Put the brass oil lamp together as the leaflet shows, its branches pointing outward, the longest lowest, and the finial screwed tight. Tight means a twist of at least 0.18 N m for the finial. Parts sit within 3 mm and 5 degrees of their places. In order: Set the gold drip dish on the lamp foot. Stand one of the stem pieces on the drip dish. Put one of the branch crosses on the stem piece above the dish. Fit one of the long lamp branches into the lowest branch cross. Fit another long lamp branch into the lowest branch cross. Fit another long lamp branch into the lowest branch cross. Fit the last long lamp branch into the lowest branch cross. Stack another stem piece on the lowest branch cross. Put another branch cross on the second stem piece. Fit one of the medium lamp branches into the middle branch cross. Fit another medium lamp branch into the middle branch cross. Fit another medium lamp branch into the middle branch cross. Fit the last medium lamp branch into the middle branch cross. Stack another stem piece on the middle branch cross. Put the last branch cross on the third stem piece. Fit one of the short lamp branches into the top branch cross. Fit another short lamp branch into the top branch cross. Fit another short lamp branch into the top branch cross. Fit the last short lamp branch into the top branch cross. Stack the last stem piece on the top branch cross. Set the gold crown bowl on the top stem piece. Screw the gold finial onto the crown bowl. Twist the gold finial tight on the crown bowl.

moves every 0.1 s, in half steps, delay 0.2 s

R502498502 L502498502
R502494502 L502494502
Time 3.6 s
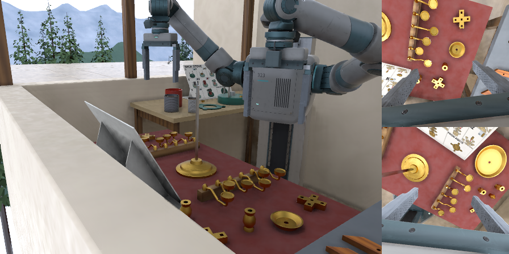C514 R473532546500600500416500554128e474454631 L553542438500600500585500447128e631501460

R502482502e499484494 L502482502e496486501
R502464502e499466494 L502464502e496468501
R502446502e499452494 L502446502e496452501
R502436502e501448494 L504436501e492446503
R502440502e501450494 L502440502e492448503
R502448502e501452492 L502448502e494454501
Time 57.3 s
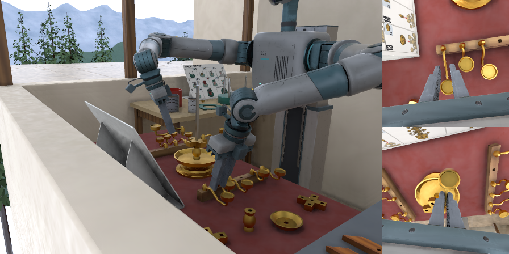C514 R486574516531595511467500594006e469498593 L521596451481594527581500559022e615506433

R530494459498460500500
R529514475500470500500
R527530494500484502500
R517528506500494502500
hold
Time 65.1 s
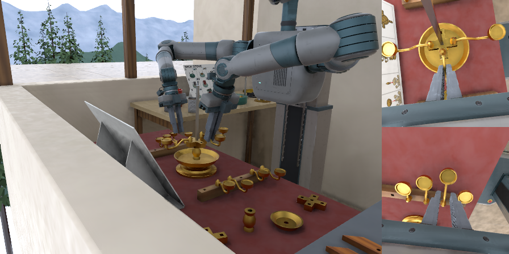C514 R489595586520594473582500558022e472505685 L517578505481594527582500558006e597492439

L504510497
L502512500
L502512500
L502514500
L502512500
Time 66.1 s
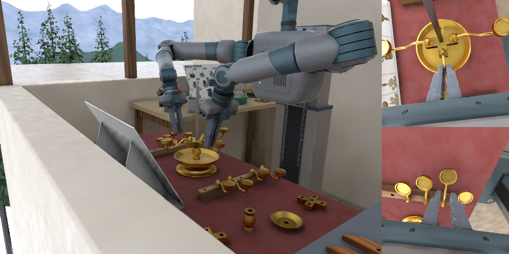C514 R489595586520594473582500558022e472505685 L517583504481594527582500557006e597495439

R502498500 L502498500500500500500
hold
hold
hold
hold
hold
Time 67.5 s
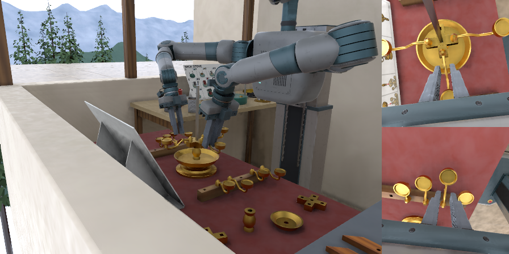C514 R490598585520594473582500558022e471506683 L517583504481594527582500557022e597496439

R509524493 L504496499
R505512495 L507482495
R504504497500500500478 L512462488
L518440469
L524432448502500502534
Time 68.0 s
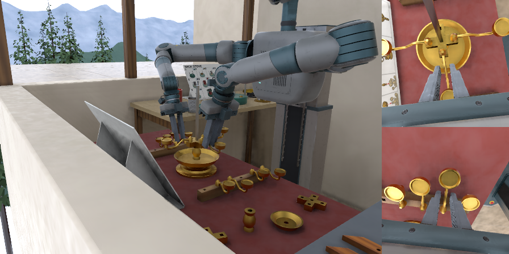C514 R491605582520594473582500558022e469509679 L518582503481594527582500557022e599494438

R502498500 L526444421509500505500
L530468402513500508500
L530490390516500510500e599530475
R502496500 L531506386516500512500
R502484500 L529514386516500512500
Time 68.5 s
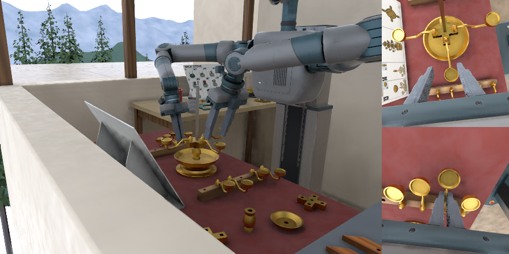C514 R491605582520594473582500558006e469509679 L523570488478592532582500557056e618495433

R502468500e500484502 L528522389516498510500
R502446500e501472508 L528528391514498510500
R503434493e501468506 L528532391514498510500
R504420475e493466483 L528536391514500512500
R507414450e482460458 L526538393514500512500
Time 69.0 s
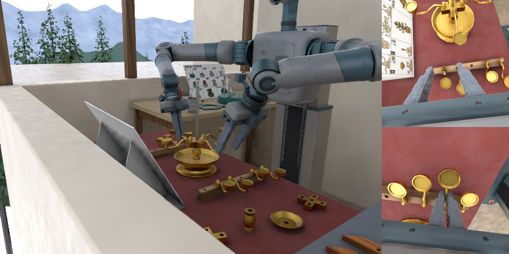C514 R491598582520594473582500558006e470506680 L529575462470585543582499558056e635504431

R508422420e470460422 L526540393514500510500
R511440399e464464396 L526542393514498510500
R511454389e466470380 L527544397514498510500
R513456383e471472377 L524542403512498510500
R513458383500500502500e477472376 L519542426509500507500
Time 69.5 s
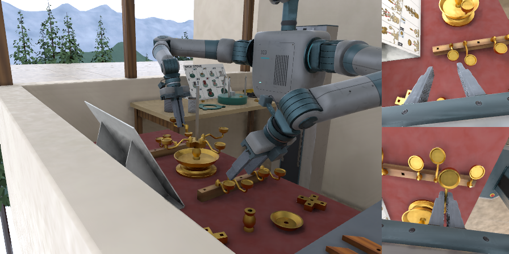C514 R493583567520594473582499558006e464497663 L535584438463576553582499558056e638514431

R513462385e485472377 L513540452505500505500
R512468391 L507524479
R513482401 L503512493
R515504427
R515522453
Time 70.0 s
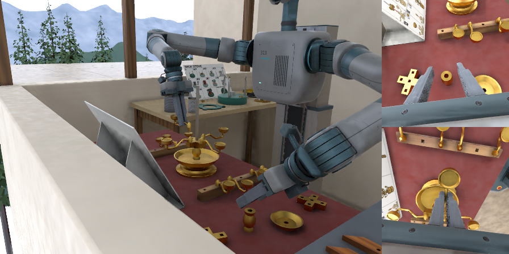C514 R496575540519595474581499558006e461491636 L539593424459571558582500558056e634520432

R509522480
L501496504
R502500502
hold
hold
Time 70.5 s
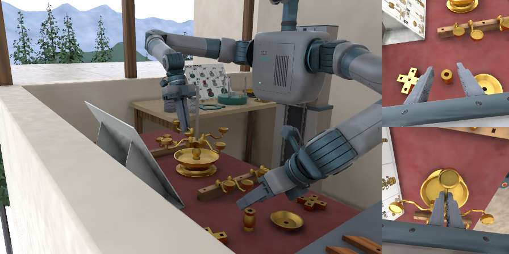C514 R498578532519595474582500558006e461494629 L539593424459571557582500558056e634520432

hold
hold
R499500504 L499496504
hold
L499496504
hold
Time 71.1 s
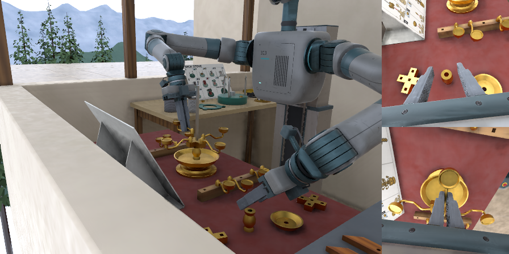C514 R498578532519595474581500558006e461494629 L539593424459571557582500558056e634520432

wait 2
R501498504500502502500
R501500506501502504500
R501504508
R501508506
R501512504500500502500
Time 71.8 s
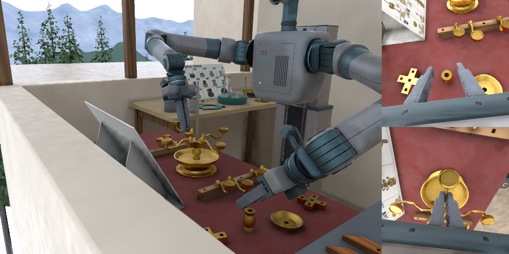C514 R498578532518595474582501557006e461493629 L538593424459571557582500558056e634520432

R499512504
R501512504
R501512504
R500512502
R500512502
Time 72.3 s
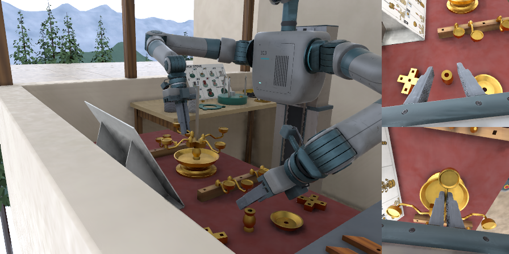C514 R498581532517595474582501557006e461495629 L538593424459571557582500558056e634520432

R500510502
hold
hold
hold
R500498502500500500500
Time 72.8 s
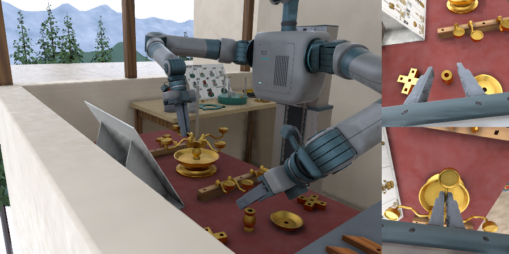C514 R498583532517595473582502557006e461496628 L538593424459571557582500558056e634520432

hold
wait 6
R500498502500500500516 L501516504
L501534504
L499550504502500500500
L499550504
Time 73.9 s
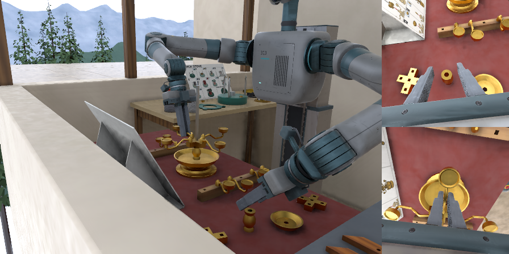C514 R498583532517595474582501557022e461496628 L538596424459571557582500558056e633521432

L499542504
R501496506 L500528502
R498480510 L500514502
R491460518 L500504502500500502460
R470438527 L501498504500500502460
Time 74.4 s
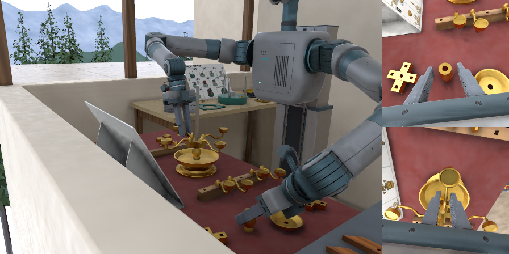C514 R498582533517595474582501557022e461496629 L538605424460571558582499558056e630527433

R447430536502500502500 L501498504500500500460
R418452543 L501498504498500500468
R398486546504500501500
R390522545e500520538
R390546545504498501500 L500494502
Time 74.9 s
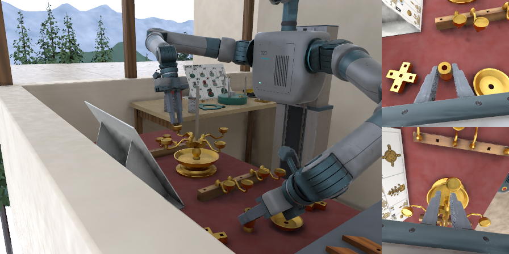C514 R484571540516595475582501557022e461492640 L538605425459570558582500558033e631527433

R393560543504498501500 L500476502
R397566542505500503500 L501452504
R401570541 L500420510500498500500
R407570538503500504500 L497398519
R428566531502500502500 L491388536e525448492
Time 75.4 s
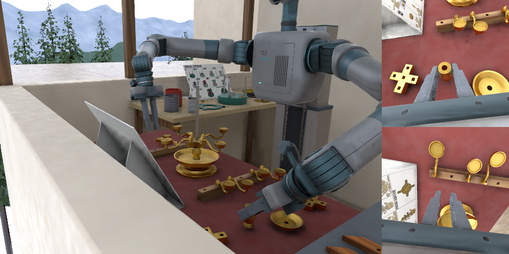C514 R462583548516596478581500558022e461498646 L538600425459571558581500558033e632525432

R451556522502500502500e498528488 L485388551502498500500e523446494
R475536512 L478396570502496500500e519450495
L476402581502494500500
L475410589
L473412589500496502500
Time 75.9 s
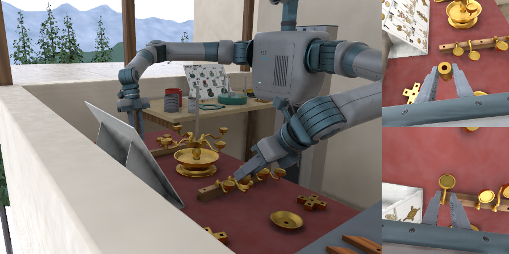C514 R448595553516597479581499558022e460506646 L534575437458571556580500561033e641511431

L471412591500496502500
L471412591502494502500
L471412591502494500500
L473412591502494500500e482458501
L471412591500494500500e476454502
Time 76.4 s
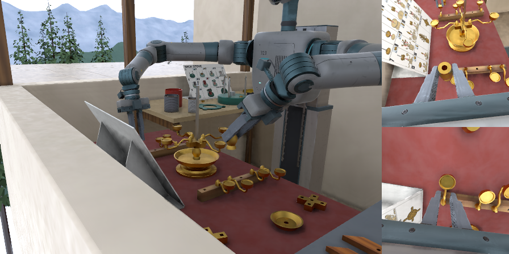C514 R448595553515597479581500558022e460506646 L528557455455571555577500564033e643505431

L473414591e472454502
L471414591500496502500e464458503
L473412589502494502500e462454506
L473412591e459448508
L473412591502494500500e453444511
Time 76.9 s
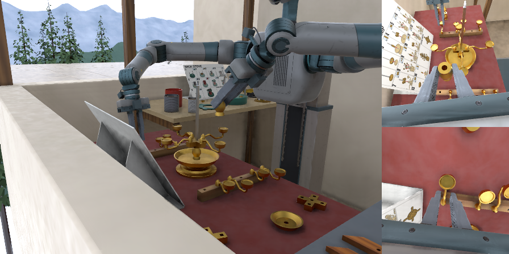C514 R448595553515597479581500558022e460505646 L521538475453571552574500567033e638495431

L472414593500496500500
L472418593500494502500
L470426598500496502500
L469440604500496502500
L468464608e427446527
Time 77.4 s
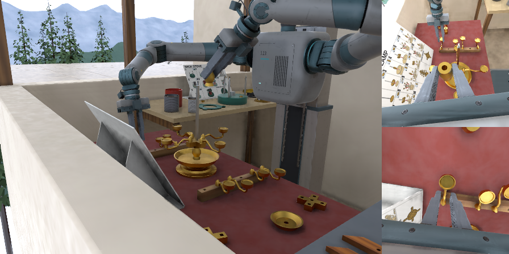C514 R448595553515597479581500558022e460506646 L513518498450571550571500571033e626479435

L470490608e427456527
L476516585e439474521
L485530559502500500500
R502498500 L494526527
L502512510
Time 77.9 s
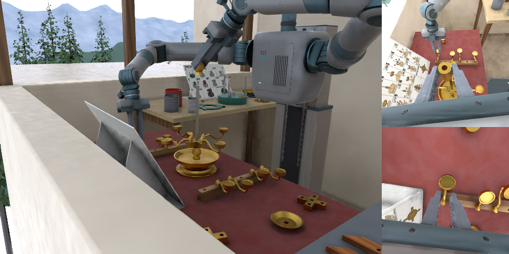C514 R448596553515597479581500558022e460505646 L507515518450571549570500571033e614470439

hold
hold
hold
hold
hold
hold
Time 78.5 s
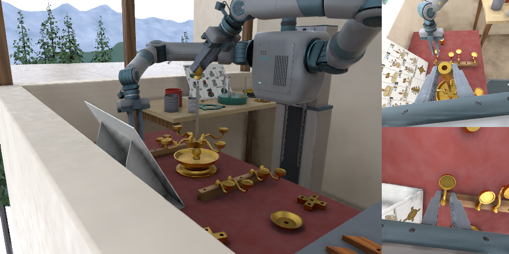C514 R448596553515597479581500558022e460505646 L506518520450571550570499571033e611471440

R504496497 L504498499
hold
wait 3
L504500499
L504504499500500502500
L504508499
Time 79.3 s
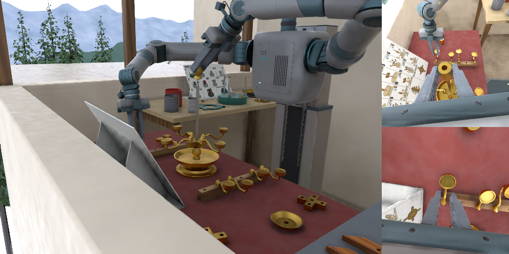C514 R448595553515597479581500558022e460505646 L506518520450571550570499571033e611471440

L504510499
L504510499
L504510499
L502508502
L502504502
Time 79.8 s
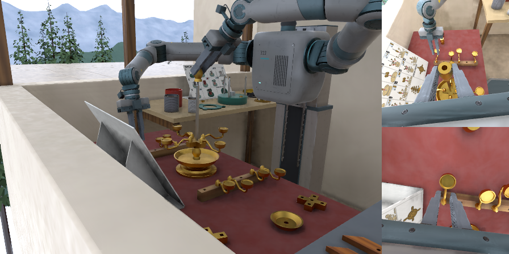C514 R448595553515597479581500558022e460505646 L506521519449570550570500571033e612472439

R502498502
hold
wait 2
L502514502500500502500
L502532502
L504558501
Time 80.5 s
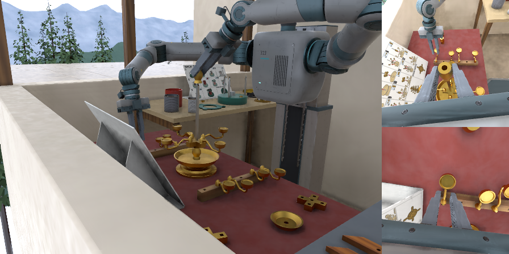C514 R449595553515597479581500558022e460505646 L506522520449570550570500571033e612473439

L504574499e489534494
L502592500e485536494
L502604502
L502612502
L504614501
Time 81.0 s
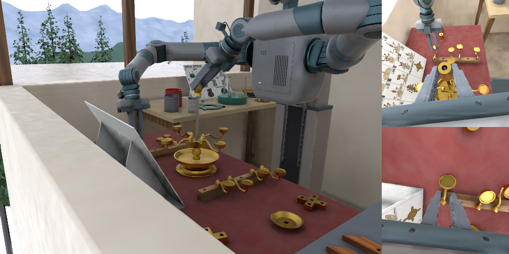C514 R448595553515597479581500558022e460505646 L506535520449570550570500571033e610478438

L504612499
L504610501e477556497
L504596501
L504580501
L502556500
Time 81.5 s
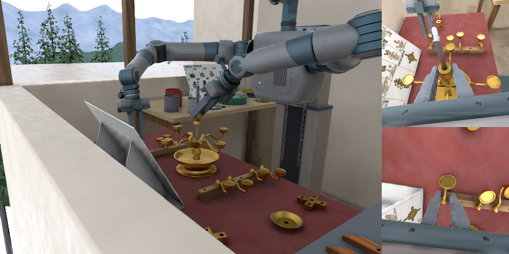C514 R448595553515597479581500558022e460505646 L506561520449570550570500571033e606491436

L502538500500498500519
L504520499
L504508501
hold
L504496499
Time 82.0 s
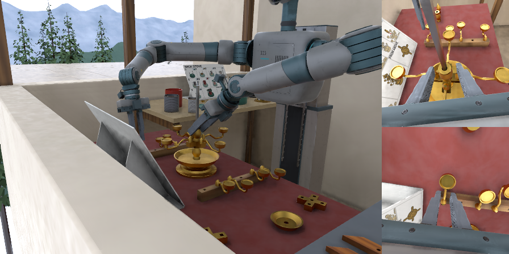C514 R449595553515597479581500558022e460505646 L506575520449570550570500572052e604499436

L513482490
L527468478e537476490
L548456458498500500500e566470484
L570456443498498498540e596476479
L587472432498498498540e618492478
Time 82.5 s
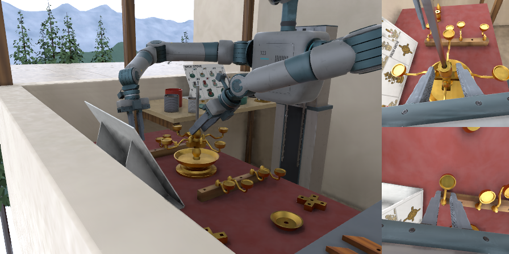C514 R448595553515597479581500558022e460506646 L509572517448570550570500572052e610496434

L598496426497496496540e625508483
L602512426497496494513e626520489
L604520426495496495500e633524494
L604524426495496495500e630524503
L604526426495494495500e629526511
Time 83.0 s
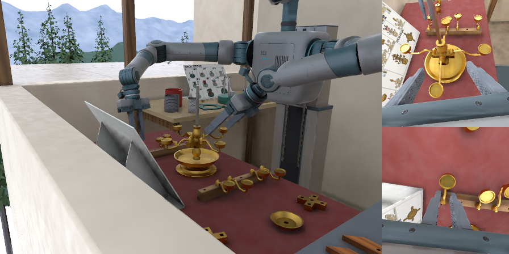C514 R449595553515597479581500558022e460506646 L527568502448571547568501574100e633495431

L602528426497494494500e628524517
L602532426497494494500
L600536426497496494500
L598540428495496495500
L598544428495496495500
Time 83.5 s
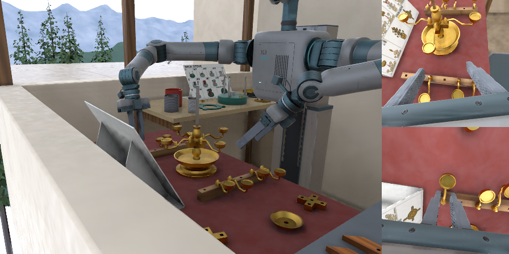C514 R449595553515597479581500558022e460505646 L553575483449575542564500577100e670503436

L596548429495494495500
L595552431495494495500
L593554431497494494500
L593556433497496494500e565516539
L587556436497496494500e554516536
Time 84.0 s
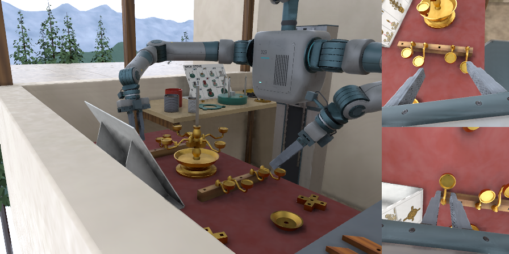C514 R449595553515597479581500558022e460505646 L573585469449577539561501579100e688507444

L567554451497496496500
L546546467
L524532484498498498500
hold
hold
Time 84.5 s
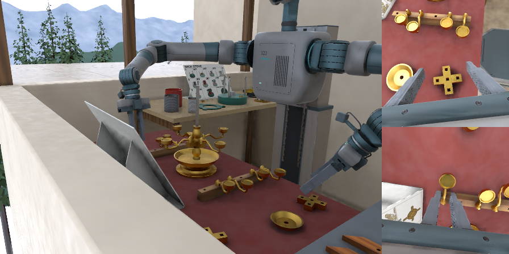C514 R449595553515597479581500558022e460506646 L591598455450579536559500581100e700511451

hold
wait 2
L498496502
hold
L498496502
hold
